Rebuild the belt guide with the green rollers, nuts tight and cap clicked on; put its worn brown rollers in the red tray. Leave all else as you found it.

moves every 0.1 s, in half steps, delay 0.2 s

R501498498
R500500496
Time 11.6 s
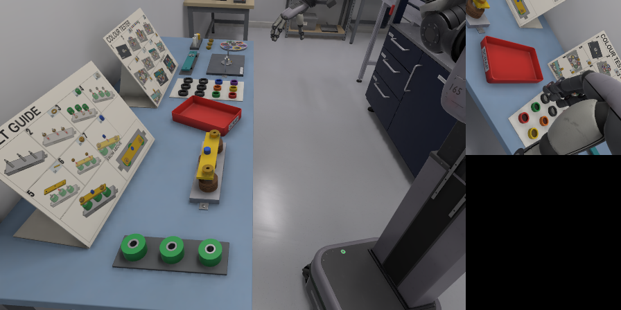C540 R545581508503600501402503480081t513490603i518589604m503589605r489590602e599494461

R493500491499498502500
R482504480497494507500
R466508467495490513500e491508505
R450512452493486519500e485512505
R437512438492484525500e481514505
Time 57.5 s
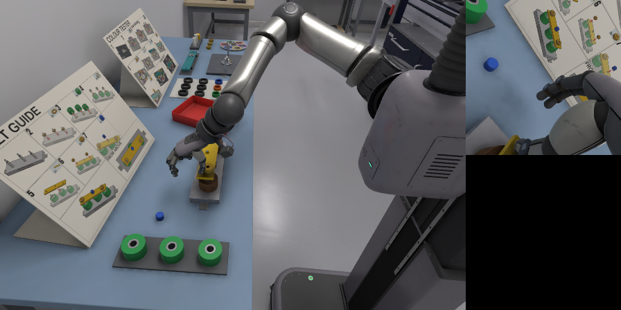C540 R473628386503600501400503498049t514512605i520574606m505574605r492534555e535553443

R509498535t498495499
R490498537t495497499
R473498530t495501500
R464498517t496504500
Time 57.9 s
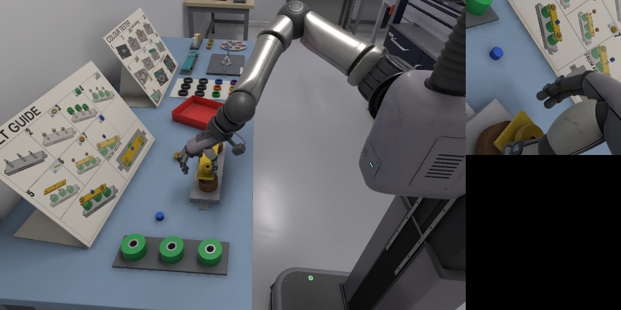C540 R478628390503600501400503499061t517500604i520574606m505574605r492534555e539553447

R460498496t498505500
R464498480t501506500
R475498465t503505501
R490498459t505503501
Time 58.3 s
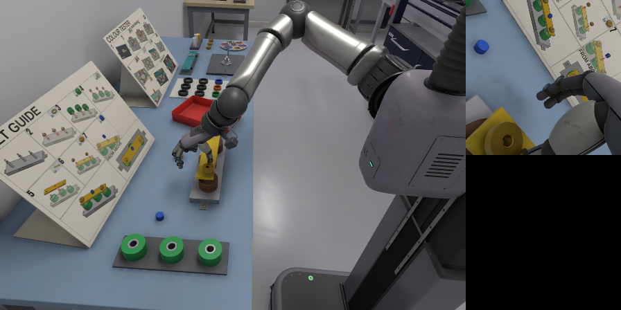C540 R472628394503600501400503499060t508502604i520574606m505574605r492534555e538552445

R510498461t505501501
R525498466t504499500
R538500482t502498500e503504506
R540500498t500496500
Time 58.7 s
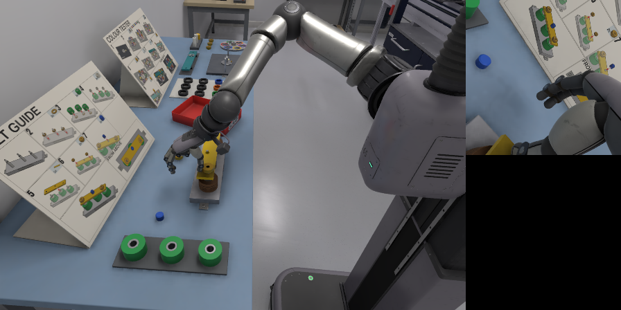C540 R470628387503600501400503499053t513508605i520574606m505574605r492534555e535552441

R535502517t499496500
R528502527t498497500
R526500523t496498499
R525498512
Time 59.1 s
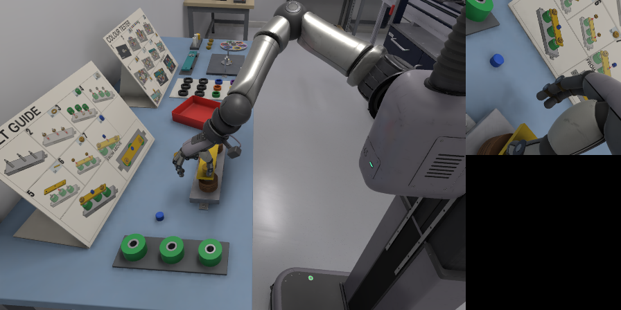C540 R477628387503600501400503499057t517504605i520574606m505574605r492534555e537552445

R518498504t496501500
Rt499501500
hold
hold
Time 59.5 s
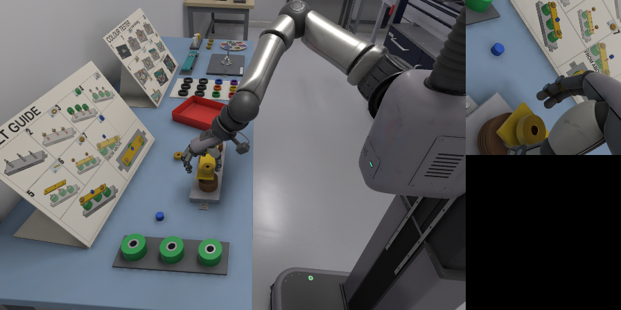C540 R480628390503600501400503499058t512503604i520574606m505574605r492534555e540552447

hold
R510496499t500505500i500497500m500496500
R516494500t500510500i500492500m500491500
R516494500t500513500i500489500m500488500
R508498499t500512500i500489500m500488500
